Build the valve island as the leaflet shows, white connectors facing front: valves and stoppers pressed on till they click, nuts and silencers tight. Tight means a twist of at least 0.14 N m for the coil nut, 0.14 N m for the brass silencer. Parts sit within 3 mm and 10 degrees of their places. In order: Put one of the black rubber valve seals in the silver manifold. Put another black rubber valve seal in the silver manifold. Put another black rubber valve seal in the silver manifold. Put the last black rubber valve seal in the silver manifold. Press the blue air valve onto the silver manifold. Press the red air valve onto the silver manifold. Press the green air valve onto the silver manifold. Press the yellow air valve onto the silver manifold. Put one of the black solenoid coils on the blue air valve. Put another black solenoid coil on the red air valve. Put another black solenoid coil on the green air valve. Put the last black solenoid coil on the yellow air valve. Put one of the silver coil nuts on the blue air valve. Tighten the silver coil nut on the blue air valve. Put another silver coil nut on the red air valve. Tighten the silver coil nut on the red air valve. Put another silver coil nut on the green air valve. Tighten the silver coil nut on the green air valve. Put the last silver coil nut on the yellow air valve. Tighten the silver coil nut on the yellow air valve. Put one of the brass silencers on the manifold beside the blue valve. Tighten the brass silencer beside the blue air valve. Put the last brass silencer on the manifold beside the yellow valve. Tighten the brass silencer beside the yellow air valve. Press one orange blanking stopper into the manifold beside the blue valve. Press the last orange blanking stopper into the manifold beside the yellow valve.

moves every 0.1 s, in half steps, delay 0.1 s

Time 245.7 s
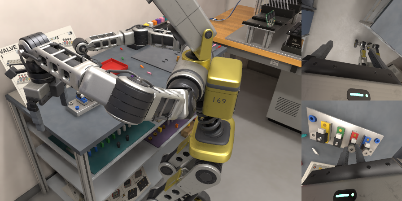C536 R424680524500600500472500404021e490625555 L432625402500600500529500596110e491581363

R500502500500610500500
R500502500500610500500
R499502498500610500500
R499500498500610500500
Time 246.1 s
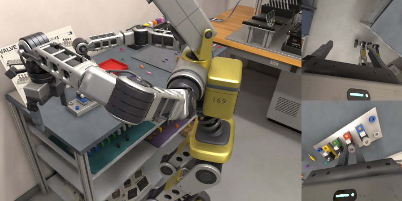C536 R424680524500600500406500466021e490625555 L432625402500600500529500596110e491581363

R499500498500610500500
R499500498500610500500
R499500498500610500500
R500500500498610501500
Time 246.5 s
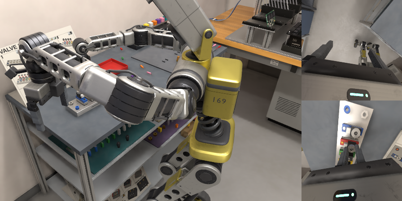C536 R424680524500600500407500538021e490625555 L432625402500600500529500596110e491581363

R500500500498610501500
R500500500500610500500
R500500500500612500500
R498500501500612500500
